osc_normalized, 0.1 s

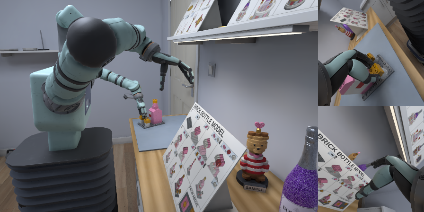R 413 -265 383, 16 -27 -95, 93 -27 23, 81, tips 13 -10 103, 18 89 104, 3 89 105. L 366 347 66, 8 0 -100, -31 95 -2, 27, tips 13 -19 105, 17 -58 105, 4 -58 105. Base. Camera 228 -883 504, 19 94 -29, 98 -20 -2

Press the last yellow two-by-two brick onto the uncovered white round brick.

[0.000, 0.000, 0.000, 0.000, 0.000, 0.000, -1.00, 0.000, 0.000, 0.000, 0.000, 0.000, 0.000, 0.000, 0.000, 0.000, 0.000, 0.000, 0.000, 0.000, 0.000, 0.000, 0.70, 0.000, 0.037, 0.006, 0.003, -0.020, 0.005, -0.001, -0.007, 0.000, 0.000, 0.000, 0.000]
